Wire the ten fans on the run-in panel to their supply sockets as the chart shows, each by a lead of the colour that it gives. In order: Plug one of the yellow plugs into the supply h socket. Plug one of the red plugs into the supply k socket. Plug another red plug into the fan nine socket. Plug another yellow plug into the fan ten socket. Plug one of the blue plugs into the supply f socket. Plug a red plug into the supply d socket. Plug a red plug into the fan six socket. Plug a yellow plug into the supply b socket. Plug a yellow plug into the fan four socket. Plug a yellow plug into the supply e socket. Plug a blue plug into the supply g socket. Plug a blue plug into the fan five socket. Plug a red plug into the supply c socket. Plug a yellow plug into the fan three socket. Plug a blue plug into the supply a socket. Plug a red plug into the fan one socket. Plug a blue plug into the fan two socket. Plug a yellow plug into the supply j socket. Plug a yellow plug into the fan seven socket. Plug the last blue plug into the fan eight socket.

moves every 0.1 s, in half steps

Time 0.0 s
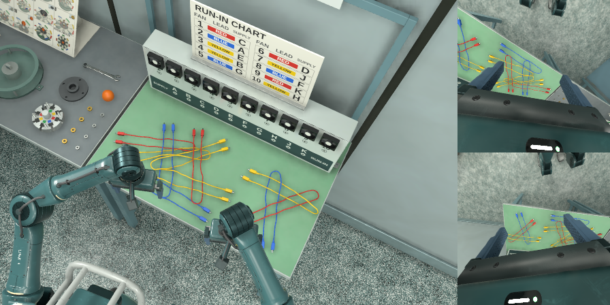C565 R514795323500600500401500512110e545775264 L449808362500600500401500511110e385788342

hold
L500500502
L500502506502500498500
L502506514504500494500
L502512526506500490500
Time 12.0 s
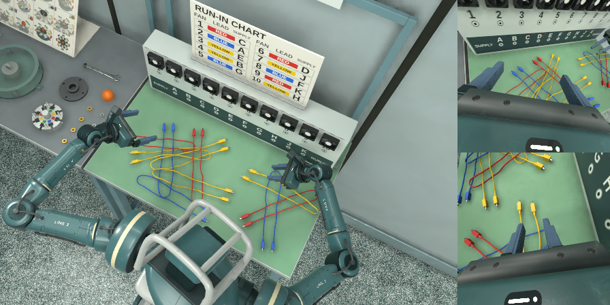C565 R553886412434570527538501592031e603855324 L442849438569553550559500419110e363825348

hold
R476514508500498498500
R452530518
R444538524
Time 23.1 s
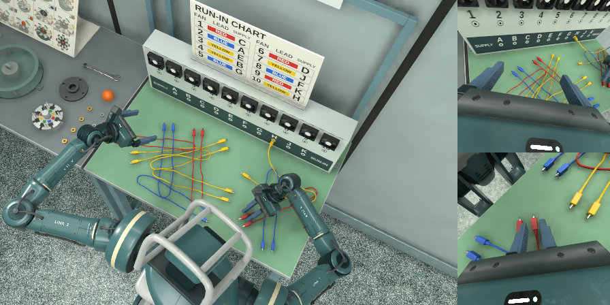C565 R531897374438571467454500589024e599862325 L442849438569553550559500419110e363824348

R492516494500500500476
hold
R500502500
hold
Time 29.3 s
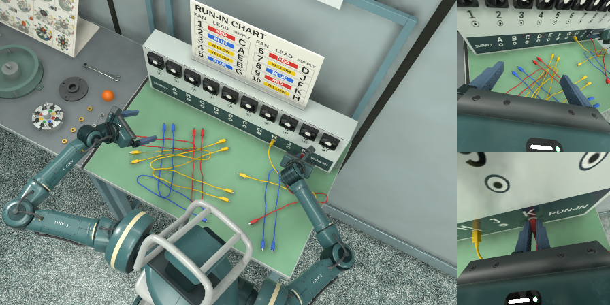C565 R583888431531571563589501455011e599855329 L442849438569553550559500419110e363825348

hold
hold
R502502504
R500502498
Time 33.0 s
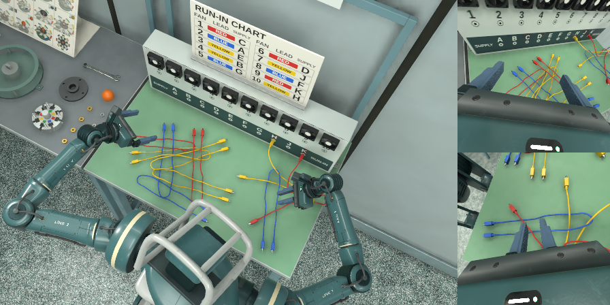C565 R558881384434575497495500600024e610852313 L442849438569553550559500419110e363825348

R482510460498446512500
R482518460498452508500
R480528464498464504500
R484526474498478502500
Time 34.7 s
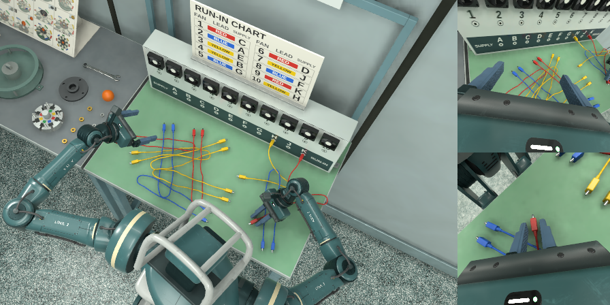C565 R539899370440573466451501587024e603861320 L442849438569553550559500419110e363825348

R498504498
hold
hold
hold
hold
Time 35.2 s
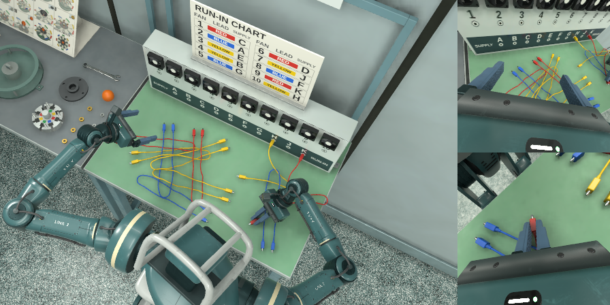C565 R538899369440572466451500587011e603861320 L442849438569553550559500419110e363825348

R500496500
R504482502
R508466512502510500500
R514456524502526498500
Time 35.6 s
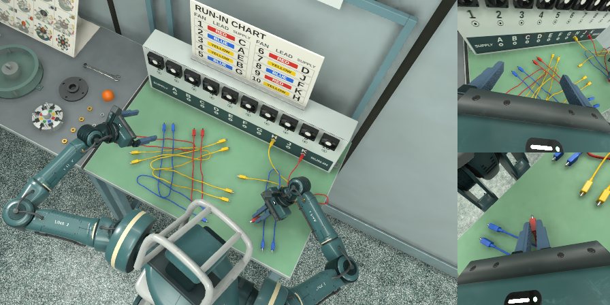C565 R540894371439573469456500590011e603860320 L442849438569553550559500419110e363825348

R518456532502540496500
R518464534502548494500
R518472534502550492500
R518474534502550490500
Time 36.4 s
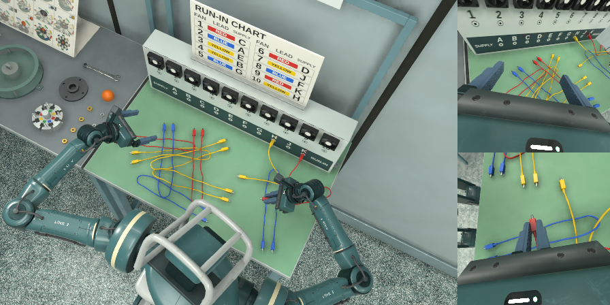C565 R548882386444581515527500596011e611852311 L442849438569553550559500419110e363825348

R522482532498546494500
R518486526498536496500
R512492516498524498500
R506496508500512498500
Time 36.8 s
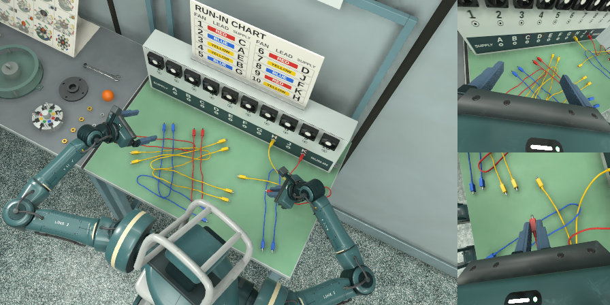C565 R551880391451583526548501588011e612849311 L442849438569553550559500419110e363825348

hold
hold
R502494504500508500500
R506488512498520498500
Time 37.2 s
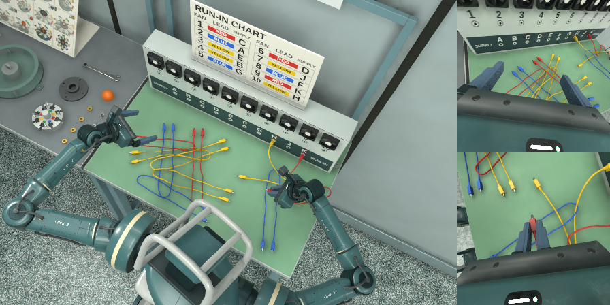C565 R552879392453584529553500585011e612849311 L442849438569553550559500419110e363825348

R514482524498534498500
R522482532498544500500
R526480536502550500500
R526482538504552500500
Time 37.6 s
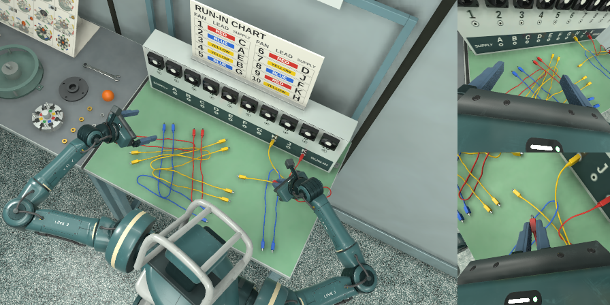C565 R557875399466584542578500563011e612846312 L442849438569553550559500419110e363825348

R526480538504552502500
R528480536506550504500
R528482536508550504500
R526482536510552504500e496490514
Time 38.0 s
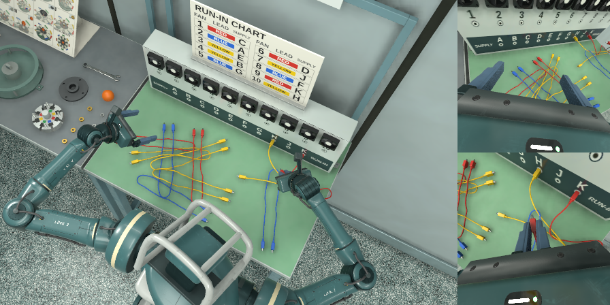C565 R563871407482581556596501530011e612845314 L442849438569553550559500419110e363825348

R526482536510552502500
R528482534512550500500
R530484534512550500500
R530484536512550500500
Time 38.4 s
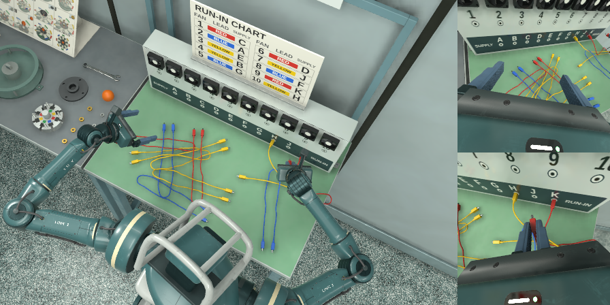C565 R569867415505575565600500492011e610844319 L442849438569553550559500419110e363825348

R530486536510550498500
R530486536510550498500
R532488540506544498500
R530492542504534498500
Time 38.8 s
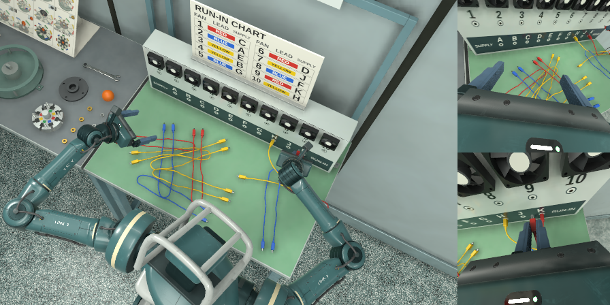C565 R576864423528572564591501460011e604843328 L442849438569553550559500419110e363825348

R524496536502518498500
R514498524
R508500512
R502500504
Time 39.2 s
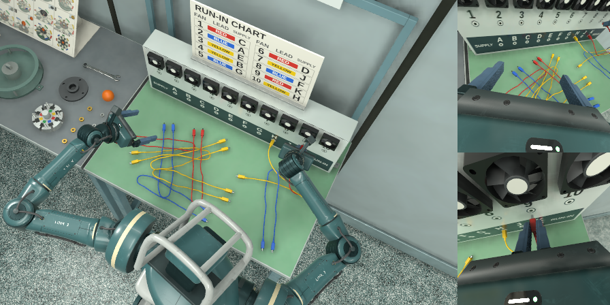C565 R578864428532571563589500455011e601842332 L442849438569553550559500419110e363825348

hold
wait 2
R502502504
R504504510500502500500
R506504516
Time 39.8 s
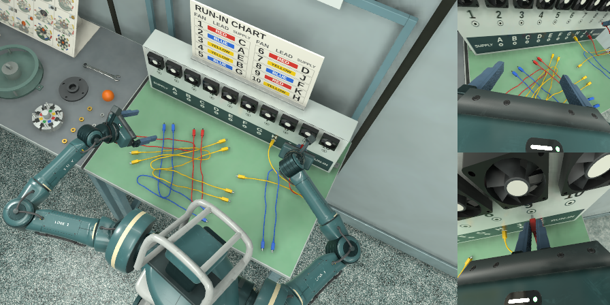C565 R579864429532571563589500455011e601842332 L442849438569553550559500419110e363825348

R508502516
R508500516
R508502518
R508502518
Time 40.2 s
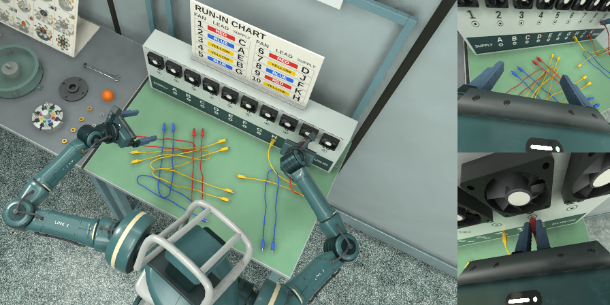C565 R580864431532571562589500454011e599842334 L442849438569553550559500419110e363825348

R508502518
hold
R506502510
R504502504
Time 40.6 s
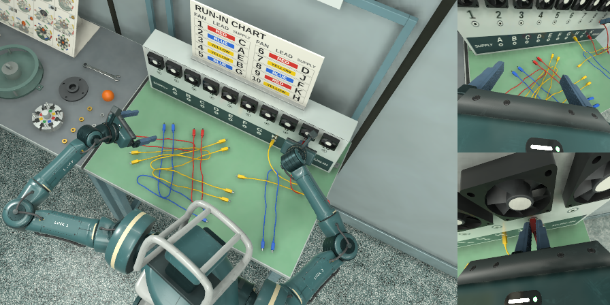C565 R581864432532572562589500454011e599842334 L442849438569553550559500419110e363825348

R500500500
hold
R500500500
hold
hold
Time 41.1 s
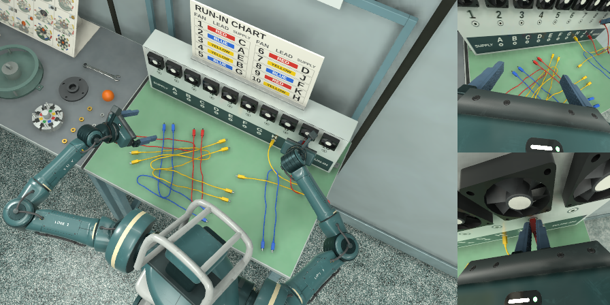C565 R581864432532571563589500454011e599842334 L442849438569553550559500419110e363825348

R500500500500500502515
R500500500500500502513
R500500500500500500500
hold
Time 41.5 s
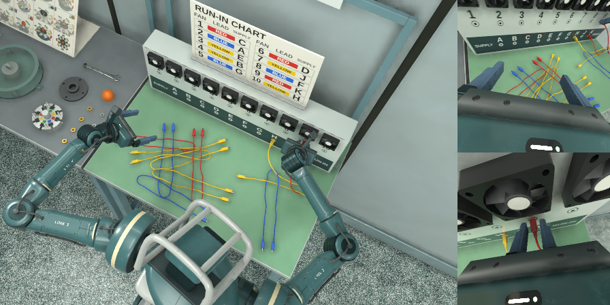C565 R581864432532571563589501454024e599842334 L442849438569553550559500419110e363825348

R496496494
R492486486
R482478476500492500500
R470474464500480500500
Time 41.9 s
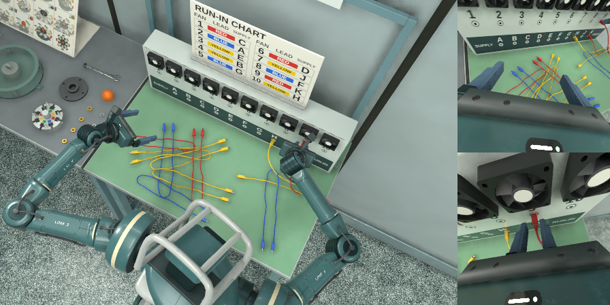C565 R578861428529571564591501458024e601841333 L442849438569553550559500419110e363825348

R464482462500468500500
R462496470500454500500
R462510480500446500500
R462518484500444500500e522510462
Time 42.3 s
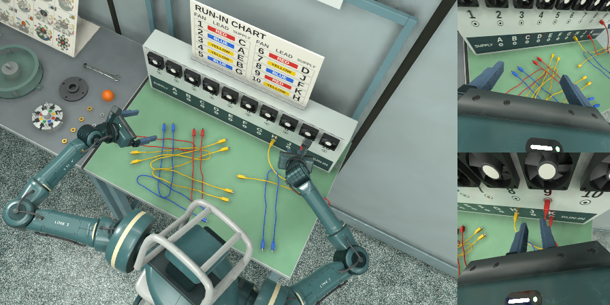C565 R569861422506571570600500491024e606842325 L442849438569553550559500419110e363825348

R462520484500444500500e520506464
R464522484500444500500
R466526484500444502500
R468528484500444502500
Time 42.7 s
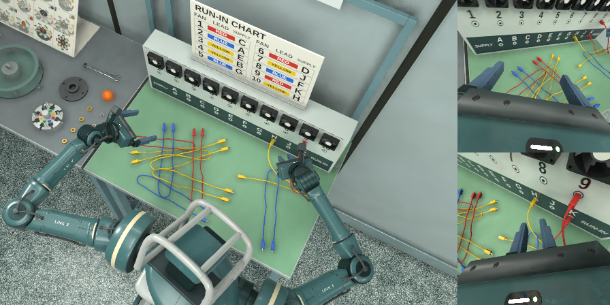C565 R562865419480571568596501528024e610844318 L442849438569553550559500419110e363825348

R468528486500444500500
R468528486500444500500
R468530486500444500500
R470530484500444500500
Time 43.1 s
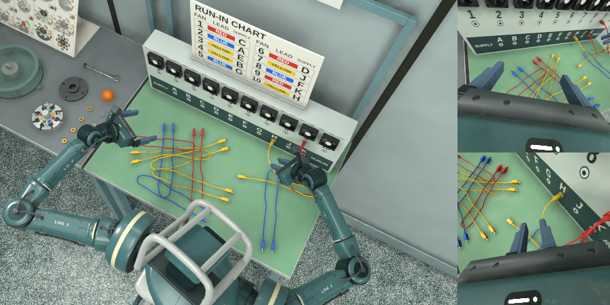C565 R555872415452571551573501568024e609848318 L442849438569553550559500419110e363825348

R470530484500444500500
R470530484500444498500
R472532484500444498500
R476534484500446500500
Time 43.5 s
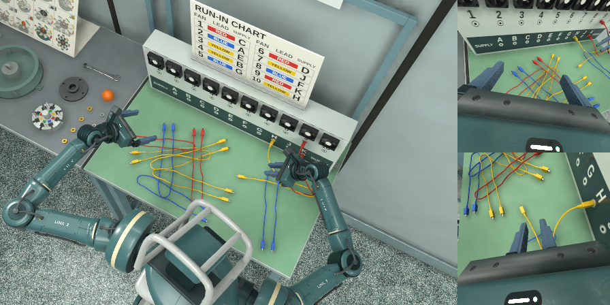C565 R549879412435571527540501592024e604852324 L442849438569553550559500419110e363825348

R476538488500452500500
R476544492500462500500
R480536494500478500500
R490520496500490500500
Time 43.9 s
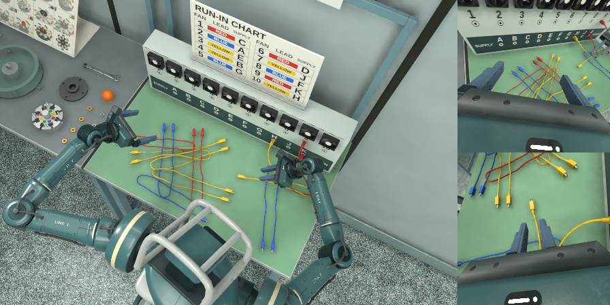C565 R544887410430571511517501598024e598855330 L442849438569553550559500419110e363825348

hold
hold
hold
R474510506500502498500
R446522510500504498500
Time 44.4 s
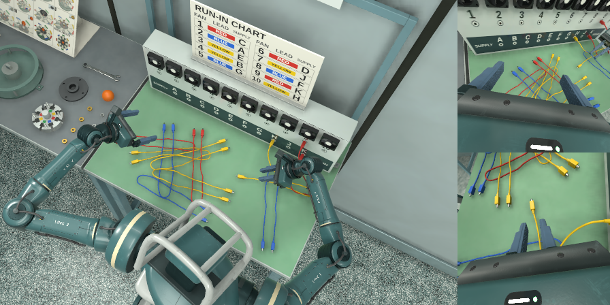C565 R542888410431571511517501599024e597856331 L442849438569553550559500419110e363825348

R432534510502504500500
R440538508502504500500
R454538506500504500500
R468530506
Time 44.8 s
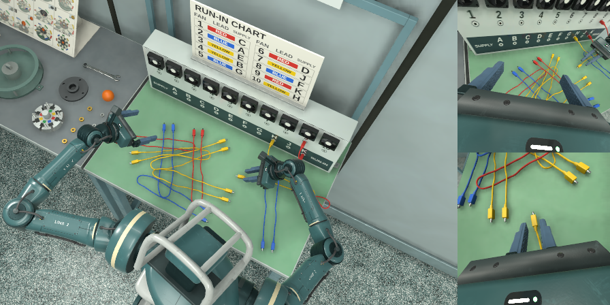C565 R529895412431571514520500598024e593860334 L442849438569553550559500419110e363825348

R480524504
R490516502500500500476
hold
R500502500
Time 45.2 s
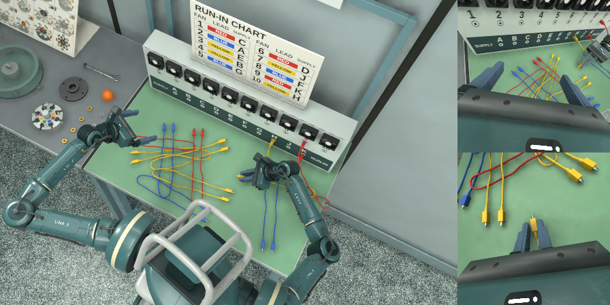C565 R527899413431571514520501598012e591862334 L442849438569553550559500419110e363825348

hold
R500498500
R504486498
R512470498500504500500
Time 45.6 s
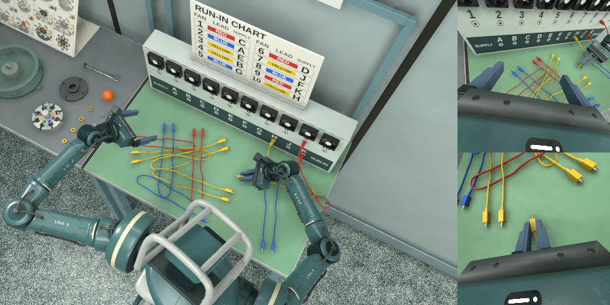C565 R527898412431571514520501598011e591861334 L442849438569553550559500419110e363825348

R526456498500516498500
R538450496498530494500
R546454496496542492500
R546462496496548490500
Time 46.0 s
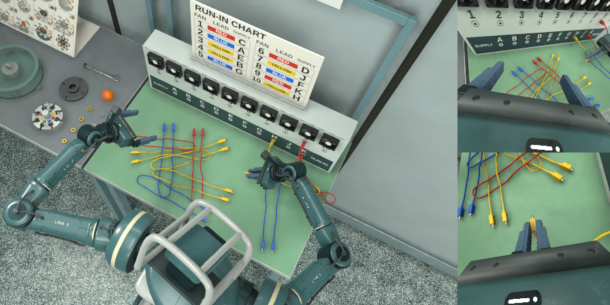C565 R534888412438574526540501592011e599856329 L442849438569553550559500419110e363825348

R548468494494550488500
R550470492492548488500
R554470492492550490500
R554472490492548494500
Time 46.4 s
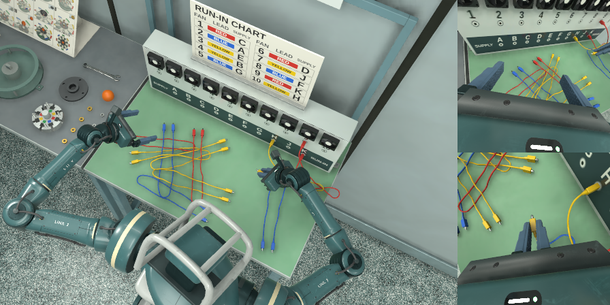C565 R545881411457580542570500571011e606849323 L442849438569553550559500419110e363825348

R546478490494542496500
R534484492496530498500
R518492496498516498500
hold
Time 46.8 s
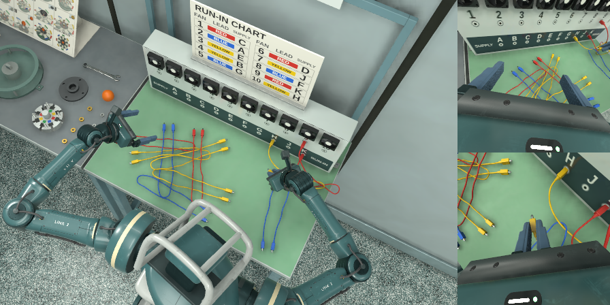C565 R553878409470582548585500553011e609845319 L442849438569553550559500419110e363825348

hold
hold
hold
R510496496498510500500
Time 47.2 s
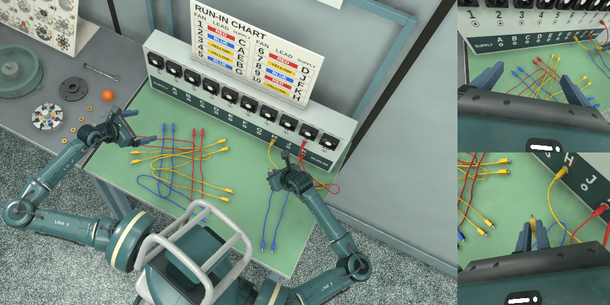C565 R553878409470582548585500553011e609845319 L442849438569553550559500419110e363825348

R522490492498522500500
R540482488500536500500
R554476490502546502500
R560474492506550502500
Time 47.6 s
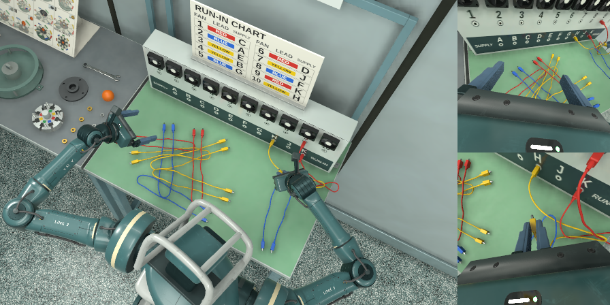C565 R562874407484582555596501526011e611843315 L442849438569553550559500419110e363825348

R560474494508550502500
R558474498510550500500
R560474500512550500500
R562478506514550498500
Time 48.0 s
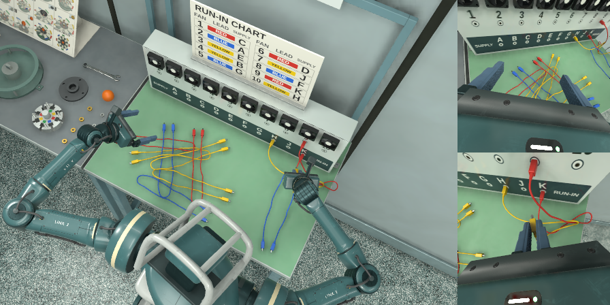C565 R576868407506577564599501489011e613842311 L442849438569553550559500419110e363825348

R564480510514550498500
R564482518512548496500e496492514
R566484528508544496500e492490524
R558490538504528498500e490494526
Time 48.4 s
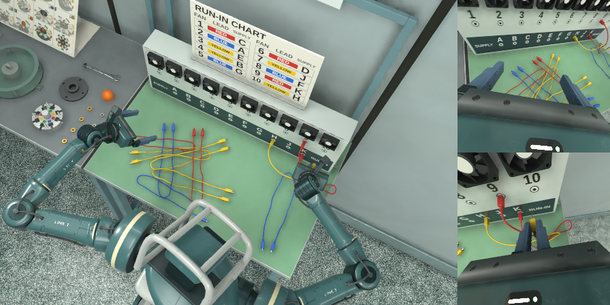C565 R590864412530571563590501457011e612841313 L442849438569553550559500419110e363825348

R546496542502512500500e490498522
R530500536e492496518
R516500526
R506500514500500498500
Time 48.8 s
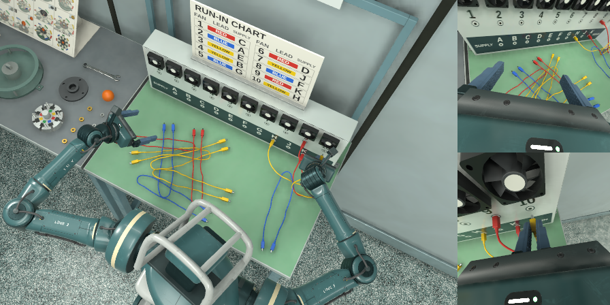C565 R595864419531571563589501455011e611840317 L442849438569553550559500419110e363825348

hold
hold
hold
hold
R504500506
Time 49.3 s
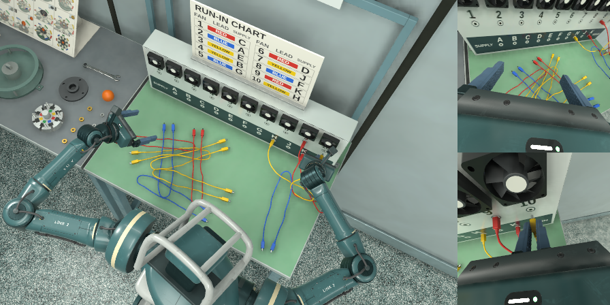C565 R595864419532571563589500455011e610840318 L442849438569553550559500419110e363825348

R506500514
R506500518
R506498518
R506498516
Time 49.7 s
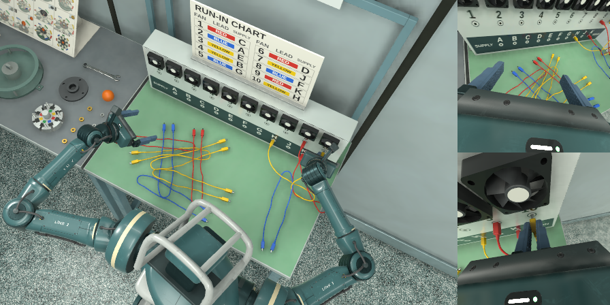C565 R597864422532571562589500454011e609840320 L442849438569553550559500419110e363825348

R508500518
R508500518
R508500518
R506500514
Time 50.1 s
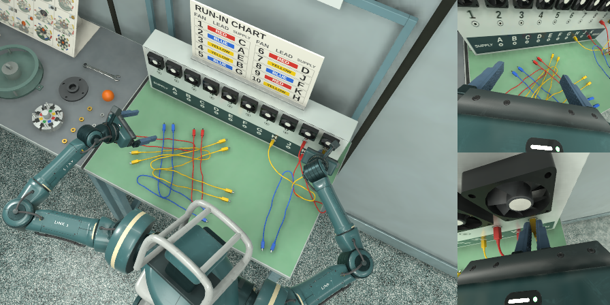C565 R597864424532572562589500454011e608840322 L442849438569553550559500419110e363825348

R506500510504498500500
R502500506
R500500500
R500500498
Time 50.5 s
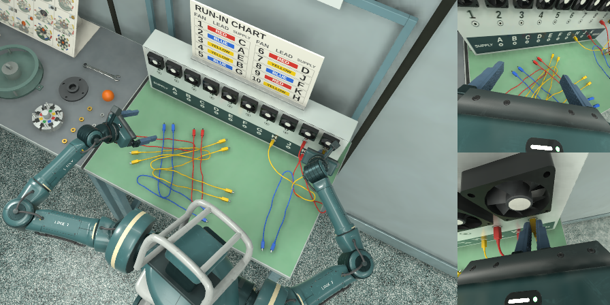C565 R598864424531571563589501455011e609840321 L442849438569553550559500419110e363825348

hold
hold
R500500500500500500515
R500500500500500500513
